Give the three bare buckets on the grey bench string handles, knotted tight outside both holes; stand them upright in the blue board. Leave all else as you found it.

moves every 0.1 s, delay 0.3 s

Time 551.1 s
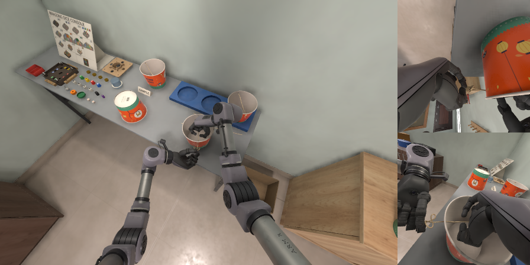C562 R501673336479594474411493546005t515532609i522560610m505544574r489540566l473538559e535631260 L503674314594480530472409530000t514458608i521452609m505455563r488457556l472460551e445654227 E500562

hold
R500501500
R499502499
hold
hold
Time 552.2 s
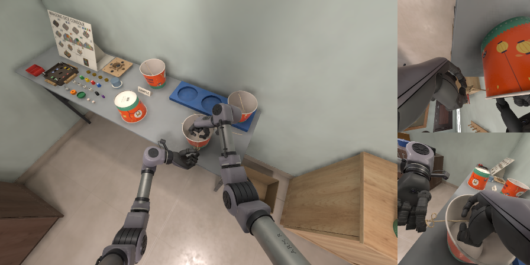C562 R500674336479594474411493546004t516533609i522560610m505544574r489540566l473538559e534632260 L503674314594480530472409530000t514458608i521452609m505455563r488457556l472460551e445654227 E500562

Rt500503500i500495500
Rt500504500i500495500
Rt500504500i500495499
Rt500505499i500495498
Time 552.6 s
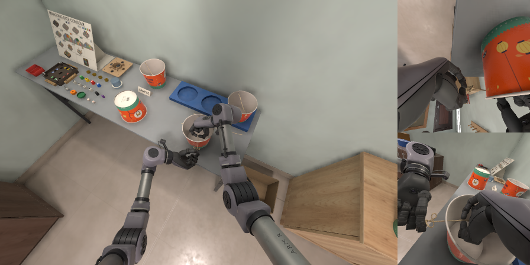C562 R500674336479594474411493546000t516538609i521553610m505544574r489540566l473538559e534632260 L503674314594480530472409530000t514458608i521452609m505455563r488457556l472460551e445654227 E500562

Rt500506499
hold
Rt500502498i500498498
Rt501504497i500495497m500500498r500500499l500500499
Rt501507495i499492495m500500497r500500497l500500497
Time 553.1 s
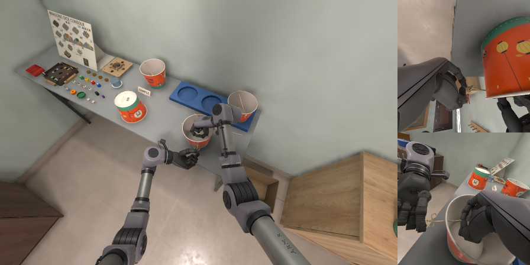C562 R500674336479594474411493546000t515541609i521550610m505544574r489540566l473538559e534632260 L503674314594480530472409530000t514458608i521452609m505455563r488457556l472460551e445654227 E500562

Rt501508496m500500497
Rm500500497r500500497
Rm500500497r500500497l500500498
Rm500500497l500500498
Rm500500497r500500497l500500498
Rm500500497r500501497l500501498
Rm500500497l500501498
Rm500500497r500501498l500501498 Lt503492496
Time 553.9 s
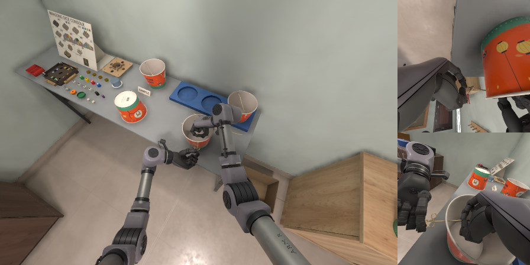C562 R500674336479594474411493546000t514542608i521549609m505544568r489540560l473538555e534632260 L503674314594480530472409530000t514458608i521452609m505455563r488457556l472460551e445654227 E500562

Rm500500497r500501498l500501498 Li499508495
Rm500501498
Rm500501498r500501499l500501499 Lt503491495
Rr500501499l500501499 Li499508494
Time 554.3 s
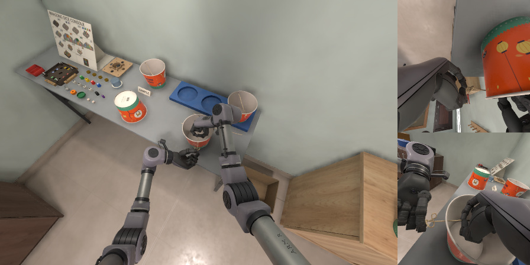C562 R500674336479594474411493546000t514542608i521549609m505544564r488541557l472539552e534632260 L503674314594480530472409530000t514458608i521452609m505455563r488457556l472460551e445654227 E500562

Rr500501499
Lt503491496
R501499501 L500500500500501500500
R502497502501501501500 L500500501501503501500
R504494503501503502500 L499500503503506501500
R508489505502505504500 L498499506505511501500
R512484508503506505500 L497500509507517502500
